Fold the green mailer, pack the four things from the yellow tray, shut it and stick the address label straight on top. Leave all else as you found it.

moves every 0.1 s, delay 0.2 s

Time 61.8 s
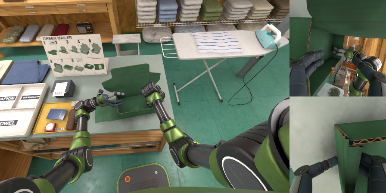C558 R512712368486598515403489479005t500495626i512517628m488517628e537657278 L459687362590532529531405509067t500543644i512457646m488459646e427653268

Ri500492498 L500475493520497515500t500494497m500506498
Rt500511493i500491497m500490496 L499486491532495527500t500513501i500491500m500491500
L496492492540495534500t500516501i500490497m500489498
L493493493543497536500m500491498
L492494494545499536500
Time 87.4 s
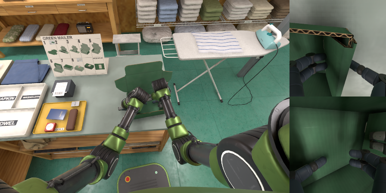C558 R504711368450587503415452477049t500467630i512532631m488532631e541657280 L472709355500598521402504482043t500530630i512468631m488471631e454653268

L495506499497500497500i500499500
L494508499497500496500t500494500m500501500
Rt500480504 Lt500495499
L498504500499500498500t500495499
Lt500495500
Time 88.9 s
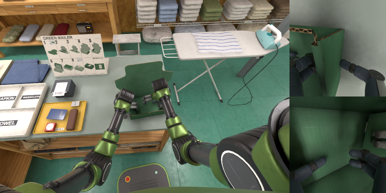C558 R504711368450587503415452477049t500466630i512532631m488532631e541657280 L472712355524595521405527487025t500512629i512469631m488471631e449655264

Lt500488493i500509497m500511497
hold
Lt500487492
L501500501
hold
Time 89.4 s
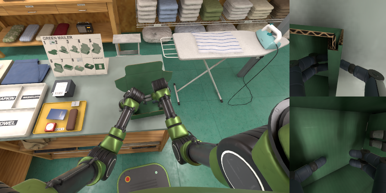C558 R504711368450587503415452477049t500466630i512532631m488532631e541657280 L471712355507598520402511483018t500510628i512474629m488475629e452653267

L501500501500500499500
L501500500501501494500
L500499500502502487500
L500499499503504480500
L500498499504505476500
L501497499504504480500t500487492i500509497m500511496
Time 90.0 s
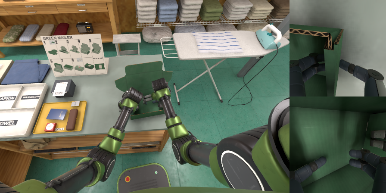C558 R504711368450587503415452477049t500466630i512532631m488532631e541657280 L471712355513597520403517484017t500509628i512474629m488475630e451654266

L501497500503502489500
L502497500500499503500
L502497500497497516500i500509496m500511495
L502498500496496524500
L502498500495496526500
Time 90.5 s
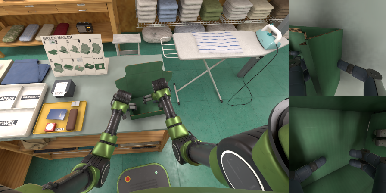C558 R504711368451587503415452477050t500466630i512532631m488532631e541657280 L471712354534591523408537489012t500506627i512476630m488477630e447656261

L502499500497497519500
L502499501498498511500
Rt500481505 Lt500487492i500506499
hold
Rt500482505 L501500500
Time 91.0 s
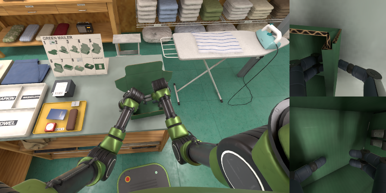C558 R504711368450587503415452477050t500466630i512532631m488532631e541657280 L471712354507598519402510483011t500507628i512478628m488479629e452653267

hold
Rt500482504
Rt500482504
L502500501501500496500
L504500501503502487500
L504499501504504478500
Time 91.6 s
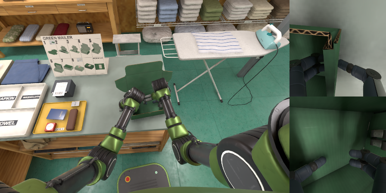C558 R504711368451587503415452477050t500466630i512532631m488532631e541657280 L471711354506598519402509483011t500506628i512478629m488479629e453653267

Rt500483504 L504498501505505473500t500487490m500509498
L504498501505504475500
L504497501505503481500
L504496501503502488500
Rt500485504 L503496501502501494500
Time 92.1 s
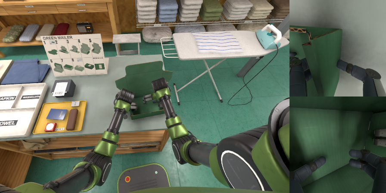C558 R505711369451587503415453477051t500465630i512532631m488532631e541657280 L472712354535591523408538488008t500505627i512479630m488480630e446656260

L503497501500500503500t500487492i500507497m500510495
L503498501497498516500
Rt500486504 L504498501495496526500
L504499501494495530500
Rt500487504 L504499501495495526500t500488492i500506498m500509496
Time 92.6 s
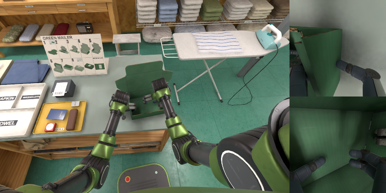C558 R505711369451587503415453477051t500465630i512532631m488532631e541657280 L472712354536590523409539489006t500504627i512480630m488481630e446656260

hold
Li500505499
Rt500488504 Li500504499
hold
L503500501500500501500
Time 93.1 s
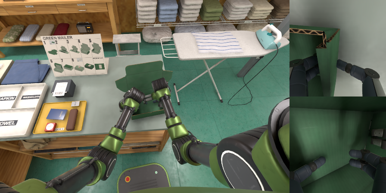C558 R504711369451587504415453477051t500465630i512532631m488532631e541657280 L471712354507598519402510482004t500504627i512482629m488483629e452653267

R499508497t500489504
R497497497
R496484497
R495466497t500491504
R495451497t500497502
R495442498499500504500t500508498 L498500499
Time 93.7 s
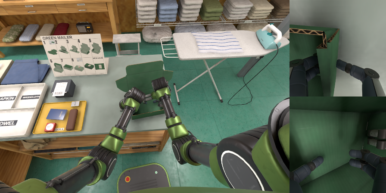C558 R504708367450587502415452477059t500457634i512532631m488532631e541657279 L471711354506598519402510482003t500503627i512482629m488482629e453653266

R491443500498500507500t500510496 L493500498
R477456503495500515500t500509496 L483500500
R459470506493501524500 L474500501
R441480508490502533500 L465500502
R429483509488502539500 L459500503
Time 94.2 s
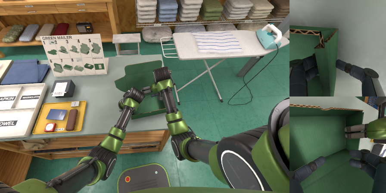C558 R498688368441581500421443479051t500465631i512532631m488532631e539656283 L469711354506598519402509482003t500502627i512481629m488482630e452653266

R423484509487502542500 L456500503
R423485508487502541500 L457500503500501501500
R429487507490503534500 L463500502
R440490506493503525500 L470500502
R459494503496502515500 L480500501
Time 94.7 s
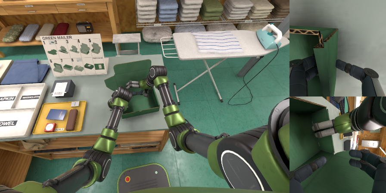C558 R469680371409540492461408493050t500466630i512532631m488532631e537652291 L453711355506598518402509483003t500502627i512481629m488482630e447655264

L488500500
L494500499
R498499499
L499500499
hold
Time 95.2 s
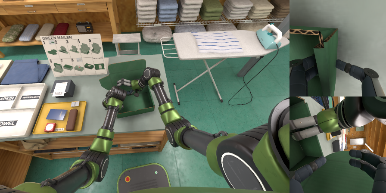C558 R456678373403523492477403498050t500466630i512532631m488532631e534650295 L446711356505598518402509483003t500502627i512481629m488482630e445655263

hold
R481503496500499500500t500492511i500508511m500509511
R463507492500498500500
R456510490
R463513491i500502503
R477516494m500500501 Li500506498m500510495
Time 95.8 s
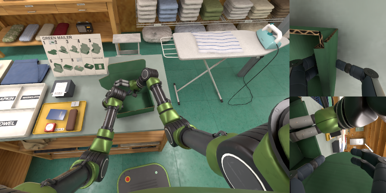C558 R451679372403522491478403498063t500460639i512539640m488540640e532649295 L445711356505598518402508483003t500502627i512481629m488482630e444655263

R489519497
R497519498 L500501499
R501518499 L501503499
R500516499t500492501
R500514499t500487502
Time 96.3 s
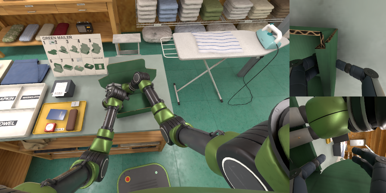C558 R441684370403522491478403498060t500465640i512541642m488541642e528648297 L445712356505598518402508483003t500502627i512481629m488482629e445655264

Rt500481502
Rt500477503
Rt500473503
Rt500470502 L501502500500500500500
Rt500467502
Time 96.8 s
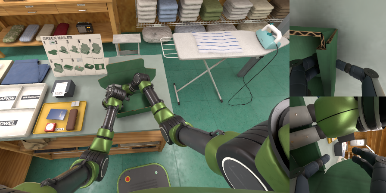C558 R441687371403523491477403498052t500473639i512541642m488541642e528648298 L445712357505598519402509483003t500502627i512481629m488482629e444655265

Rt500465501
Rt500463500
Rt500461499
Rt500459498 L501500499t500495497i500504499m500506498
Rt500458497 L501498500t500501500i500501500m500501500
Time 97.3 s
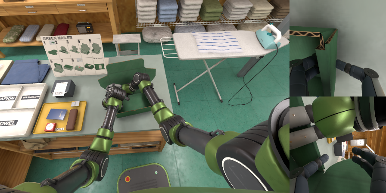C558 R441686372403523491477403498055t500469640i512541642m488541642e527648299 L445712357505598519402509483003t500502626i512480629m488482629e444655265

L501494500t500501500i500499500m500499500
L501490500t500502499i500497499m500497499
R500508499 L500482500t500503499i500496499m500496499
R500497499 L500473501t500512500i500492500m500492500
R499487498 L500466501t500527501i500485508m500486506
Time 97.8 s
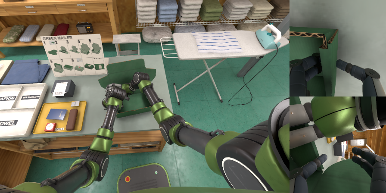C558 R441685372403523491477403498059t500466641i512541642m488541642e527648299 L445710357505598519402508483008t500505627i512479630m488480630e444655265

R500478498 L500461502t500523502i500489506m500490504
R514475500 L496456499t500514502i500495501m500496500
R539475503500499500500t500482496 L489450493499501500500t500504501i500503496m500502497
R562478504502499497500t500494498 L476450487499502500500i500505496
R574481504505499492500t500511502 L462457482498503500500m500502499
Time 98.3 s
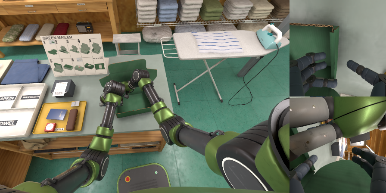C558 R443678370403523491477403498091t500434640i512541642m488541642e530649296 L446695356505598519402509483045t500530629i512466634m488468632e445654264

R578485503508498487500t500522502 L449470479498503500500
R578490502510497482500t500523502 L440481479498503501500
R579493502511497479500t500516501 L436489479498503501500
R579494501512497477500t500508500 L434494481498503501500
R580495501512497477500 L435497482498503501500
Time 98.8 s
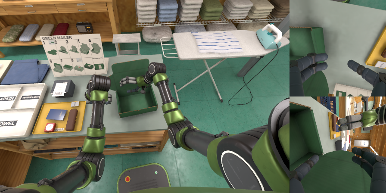C558 R469672372407535491465407491075t500450641i512541642m488541642e537651293 L430681350506598517401509486042t500530629i512471631m488471631e440655262

R581496500511497478500 L435500482498503501500
R581499499510497480500 L435501482
R581501500509498482500 L434502482499502501500
R580506500507498486500 L434502482499503501500
R580510500505499490500 L434502483498503501500
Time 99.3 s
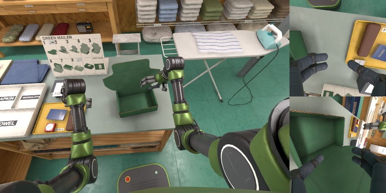C558 R502671373422563496440424475067t500457641i512541642m488541642e544653290 L403680343507599513401508490042t500530629i512471631m488471631e434656259

R580513500 L445501486
R579515500 L465501490
R566513500
R542508500
R520504499
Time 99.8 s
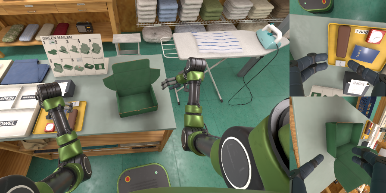C558 R534675374431572499431434469067t500457641i512541642m488541642e552654288 L380681337507599511401508493042t500530629i512471631m488471631e428656259

hold
hold
hold
R499499499
Lt500506506i500495505m500495505
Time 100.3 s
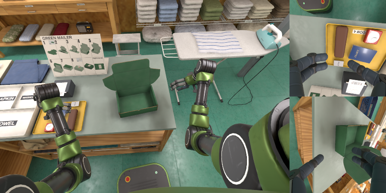C558 R545678374431572499431434469067t500457641i512541642m488541642e554654288 L378681337506599511400507493042t500530629i512471631m488471631e427656259

Lt500520515i500481514m500481514
Lt500535516i500466516m500466516
Lt500535510i500463510m500463510
Lt500522503
Lt500510500i500488499m500488499
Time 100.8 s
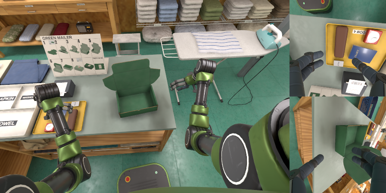C558 R544677374431573499431434469067t500457641i512541642m488541642e554654288 L378681337506599511400507493080t500549643i512452644m488452644e427656259

Lt500506499
hold
hold
Rt500496502i500504502m500504502
Rt500487505i500515505m500515505
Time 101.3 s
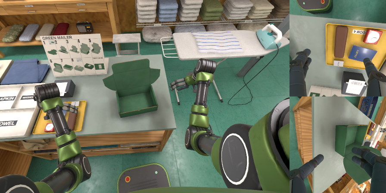C558 R544677374431573499431434469067t500457641i512541642m488541642e554654288 L378681337506599511400507493126t500575646i512426647m488427647e427656259

Rt500477506i500525505m500525505
Rt500474502i500525502m500525502
Rt500482500i500514500m500514500
Rt500489499i500509499m500509499
hold
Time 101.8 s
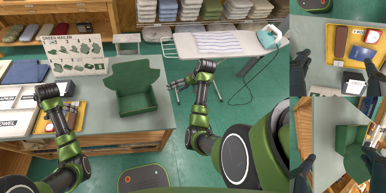C558 R544677374431573499431434469124t500429646i512569647m488570647e554654288 L378681337506599511400507493126t500575645i512426647m488427647e427656259

hold
L500515499499501499500t500495500i500504500m500504500
L500530499497501498500t500488500i500512500m500512500
L500543499495501498500t500488500i500512500m500512500
L500547499495500497500t500489500i500511500m500511500
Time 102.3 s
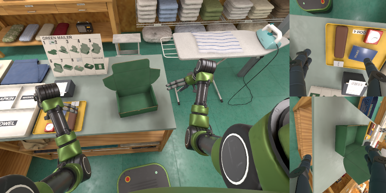C558 R544677374431573499431434469127t500424646i512574647m488574647e554654288 L378683337507599511400507494126t500573646i512429647m488429647e427656259

L500548499494500497500t500489500i500511500m500511500
L500546499494500496500t500489500i500511500m500511500
L500538499t500489500i500511500m500511500
L500529499t500489500i500511500m500511500
L500517499t500494500i500504500m500504500
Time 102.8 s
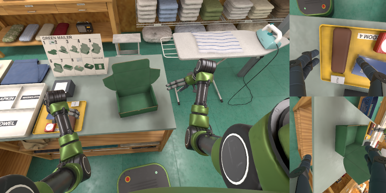C558 R544677374431573500431434469127t500424646i512574647m488574647e554654288 L378702337511599502401511493089t500554646i512448647m488448647e427656259

Lt500494500i500505500m500504500
L500502499t500498500m500503500
L500500499500500500500i500501500m500501500
Lt500489498i500508499m500509499
Lt500497500i500503500m500503500
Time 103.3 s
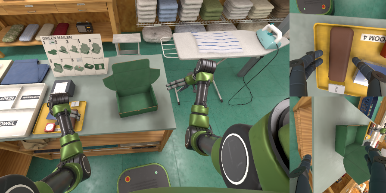C558 R544677374431573500431434469127t500424646i512574647m488574647e554654288 L378708337512599501401512493071t500545646i512456647m488456647e427656259

Lt500492499i500507499m500507499
Lt500495500i500506500m500506500
Lt500488500i500512500m500512500
Lt500489500i500512500m500512500
Lt500498500i500501500m500501500
